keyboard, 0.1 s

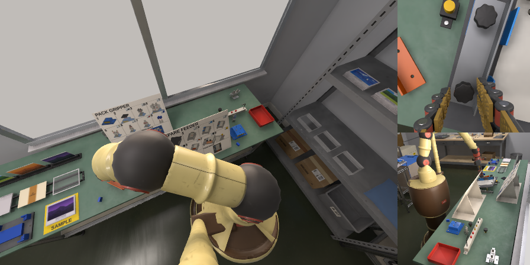R -382 834 184, -8 98 19, 75 -6 66, 38. Base. Camera 948, 0 88 48, 100 -1 0

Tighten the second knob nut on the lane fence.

> a1 q7 l2
